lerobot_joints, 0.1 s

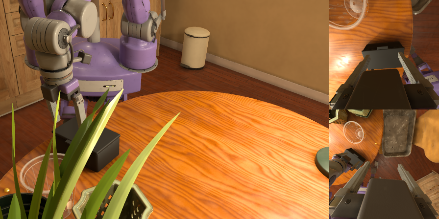R joints 6 26 61 1 81 -7, 529 -236 360, 0 0 -100, 0 -100 0, 80. L joints -24 27 106 -6 90 -14, 455 -27 126, -11 9 -99, -61 -79 0, 80. Torso joints 262. Camera 1129 85 600, -83 15 -53, 13 99 9
{"right_j1.pos": 6.4, "right_j2.pos": 26.0, "right_j3.pos": 61.1, "right_j4.pos": 1.0, "right_j5.pos": 81.1, "right_j6.pos": -6.5, "right_grip.pos": 100, "left_j1.pos": -23.5, "left_j2.pos": 26.9, "left_j3.pos": 105.6, "left_j4.pos": -5.6, "left_j5.pos": 89.6, "left_j6.pos": -13.9, "left_grip.pos": 100, "t1.pos": 262.3}

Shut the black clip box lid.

{"right_j1.pos": 6.5, "right_j2.pos": 26.2, "right_j3.pos": 61.1, "right_j4.pos": 1.0, "right_j5.pos": 81.1, "right_j6.pos": -6.6, "right_grip.pos": 100, "left_j1.pos": -23.1, "left_j2.pos": 18.8, "left_j3.pos": 105.9, "left_j4.pos": -4.0, "left_j5.pos": 83.5, "left_j6.pos": -14.4, "left_grip.pos": 100, "t1.pos": 262.3}
